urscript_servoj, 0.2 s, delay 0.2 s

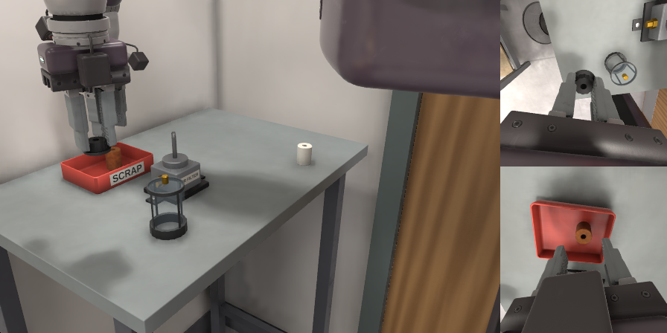R joints 2 82 6 47 0 44 -2, 594 -205 96, 0 0 -100, 0 -100 0, 52. L joints -23 45 28 82 0 25 167, 449 26 172, -1 0 -100, -59 -81 0, 25. Torso joints 927. Base. Camera 81 495 389, 28 -86 -42, -95 -32 1
servoj([0.0308, 1.4325, 0.1134, 0.8267, 0.0043, 0.7627, -0.0324]) # right
rq_move(114) # right
servoj([-0.3984, 0.7849, 0.4837, 1.4361, -0.0036, 0.4413, 2.9122]) # left
rq_move(188) # left
set_torso([0.927])
set_base([0.000, 0.000, 0.0000])

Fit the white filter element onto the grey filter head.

servoj([0.0808, 1.0741, 0.2676, 1.1901, 0.0053, 0.6124, -0.0835]) # right
servoj([-0.3990, 0.7836, 0.4843, 1.4374, -0.0044, 0.4392, 2.9135]) # left
rq_move(255) # left
set_base([0.000, 0.000, -0.0001])
